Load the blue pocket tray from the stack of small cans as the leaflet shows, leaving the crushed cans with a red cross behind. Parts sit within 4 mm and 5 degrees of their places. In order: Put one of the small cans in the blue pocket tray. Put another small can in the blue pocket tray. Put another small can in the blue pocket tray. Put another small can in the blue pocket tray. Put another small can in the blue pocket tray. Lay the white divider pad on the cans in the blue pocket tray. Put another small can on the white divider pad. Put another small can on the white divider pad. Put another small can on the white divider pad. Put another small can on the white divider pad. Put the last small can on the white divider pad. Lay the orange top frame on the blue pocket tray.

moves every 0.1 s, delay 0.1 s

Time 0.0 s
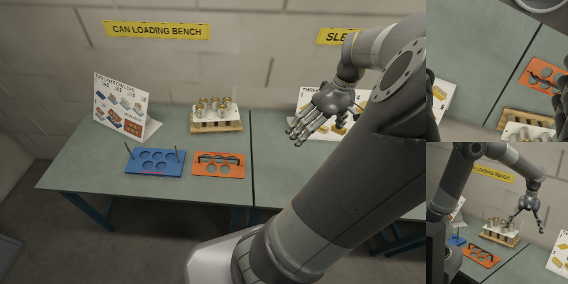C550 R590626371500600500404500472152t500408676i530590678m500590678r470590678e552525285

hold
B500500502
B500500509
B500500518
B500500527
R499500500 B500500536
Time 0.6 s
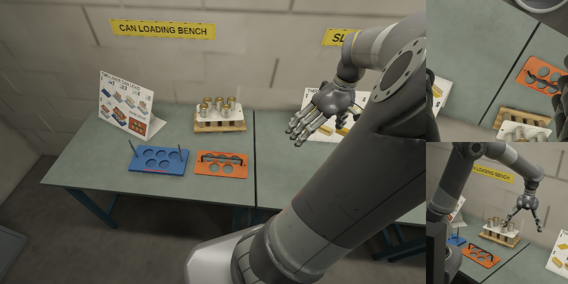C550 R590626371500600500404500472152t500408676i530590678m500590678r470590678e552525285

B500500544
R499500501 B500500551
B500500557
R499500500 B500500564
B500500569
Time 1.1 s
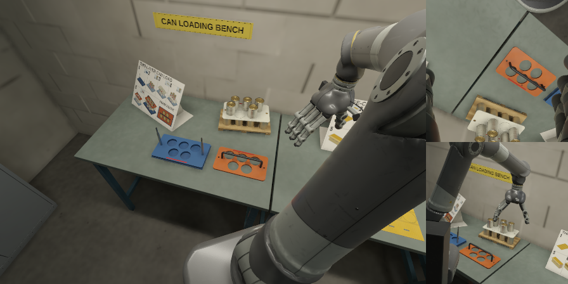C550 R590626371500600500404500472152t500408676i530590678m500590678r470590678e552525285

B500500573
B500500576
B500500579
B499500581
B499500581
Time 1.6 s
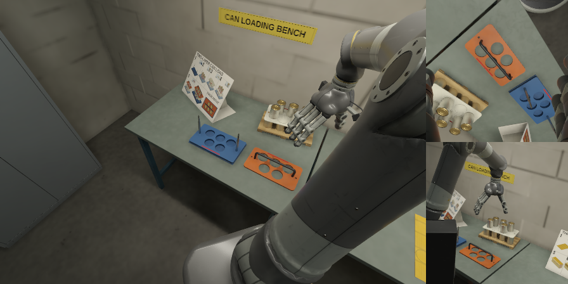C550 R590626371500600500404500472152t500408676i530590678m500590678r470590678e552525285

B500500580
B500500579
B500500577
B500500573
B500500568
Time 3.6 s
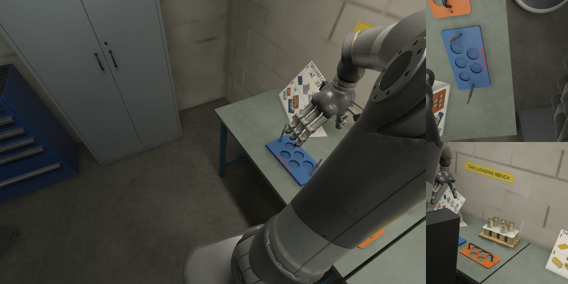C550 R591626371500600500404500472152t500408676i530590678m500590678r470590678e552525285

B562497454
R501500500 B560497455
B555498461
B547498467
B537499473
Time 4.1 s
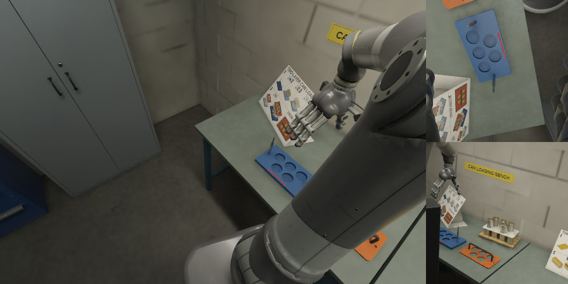C550 R591626370500600500404500472152t500408676i530590678m500590678r470590678e553525284

B525499483
R499499499 B511500492
R499499498 B504500493
B505500485
B510499471
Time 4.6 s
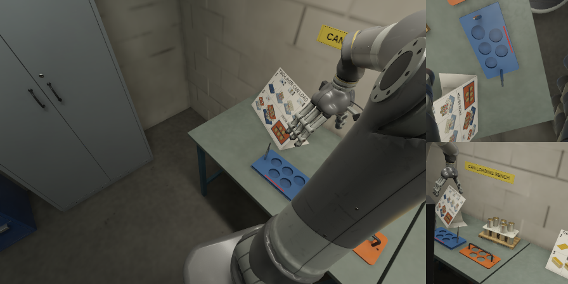C550 R590625371500600500404500472152t500408676i530590678m500590678r470590678e552525286

R501501502 B515499459
B519499450
B522499442
B525498433
B527498428
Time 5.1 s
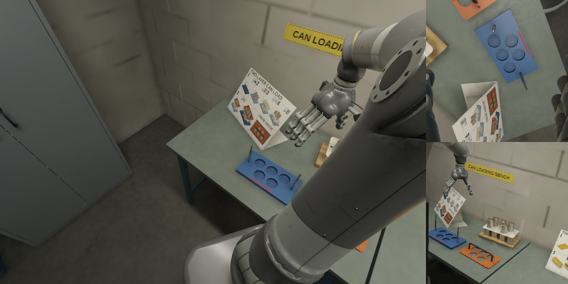C550 R591625370500600500404500472152t500408676i530590678m500590678r470590678e552525285

R501501501 B528498427
B528498427
B528498428
B526498432
B524498438
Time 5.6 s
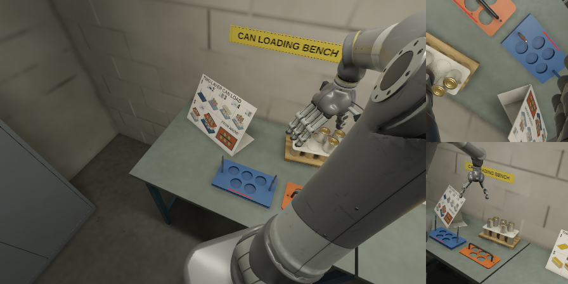C550 R591626370500600500404500472152t500408676i530590678m500590678r470590678e553525285

B521499446
B517499457
B512499466
R499499499 B507499478
R499499499
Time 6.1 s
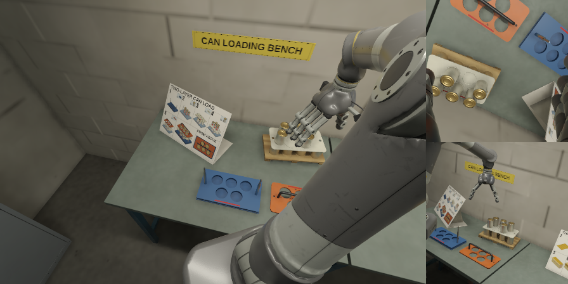C550 R591626370500600500404500472152t500408676i530590678m500590678r470590678e552525285

hold
R499500500
hold
hold
hold
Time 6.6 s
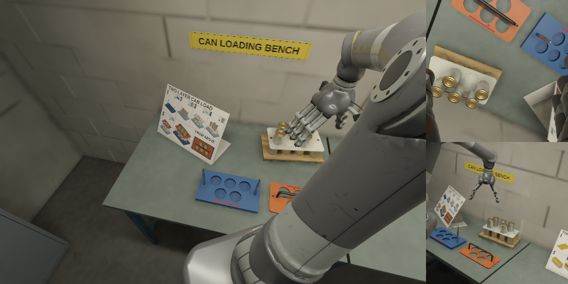C550 R590626370500600500404500472152t500408676i530590678m500590678r470590678e552525285

hold
Rr500502499 B500500500
Rr500511495
Rr500517491
Rr500523487
Rr500521487
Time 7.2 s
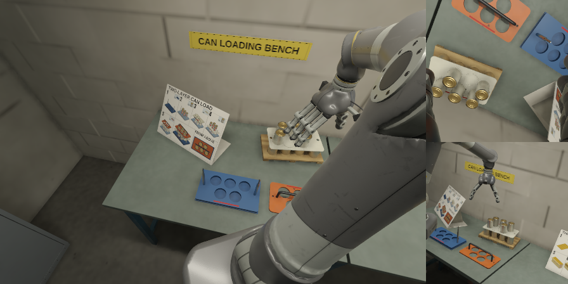C550 R591626371500600500404500472152t500408676i530590678m500590678r470606671e552525285

Rr500519487
hold
Rr500506495
hold
R500502503t500509500i500492500m500492500
R500505508t500512500i500488500m500488500
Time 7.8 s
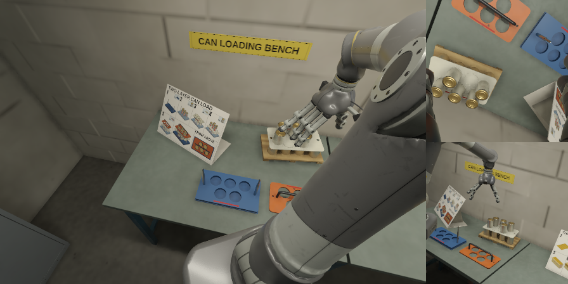C550 R591626371500600500404500472152t500407676i530590678m500590678r470624657e553525285

R500509516500503500500t500511500i500489500m500489500
R499514525500507500500t500509499i500490499m500490499
R499518530500511500500t500508499i500489499m500489499
R499519533500515500500t500507500i500489500m500489500
R499519533501516500500t500507500i500488500m500488500
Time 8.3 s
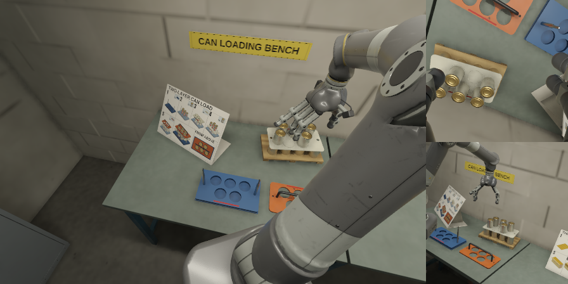C550 R590633383500600499401500484124t500424676i530571678m500571678r470625657e564531296

R498519533501517499500t500507500i500487500m500487500
R499519533501517499500t500507500i500488500m500488500
R499519533501517500500t500508500i500488500m500488500
R499519533501517500500t500509499i500488500m500488500
R499520532501517499500t500510500i500488500m500488500
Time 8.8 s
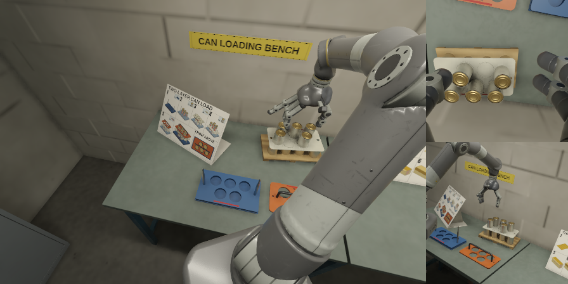C550 R590644401499600499401500517097t500433676i530553678m500553678r470625657e571541312

R499521531501517499500t500510500i500495500m500495500
R499523530501517500500t500511500i500495500m500495500
R500524529501517500500t500511500i500497500m500497500
R500526527501516499500t500510500e504524525
R499529525501516499500t500501500i500498500m500498500e504524524
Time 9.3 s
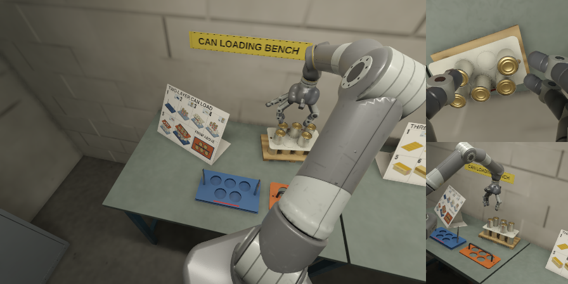C550 R589656417500600499412500548073t500447676i530544678m500544678r470625657e573554328

R499533523501516500500t500509499i500491499m500491499r500497502
R500538520501513500500t500505500i500499500m500499500r500500499
R500545514501507499500i500501500m500501500r500501499
R500536508t500502500
R500517503501501500500
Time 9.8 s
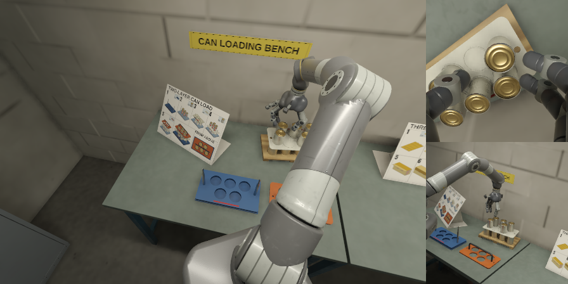C550 R589677427500600498425501566063t500454676i530541678m500541678r470625657e574568340

hold
hold
hold
hold
R500505501501499500500
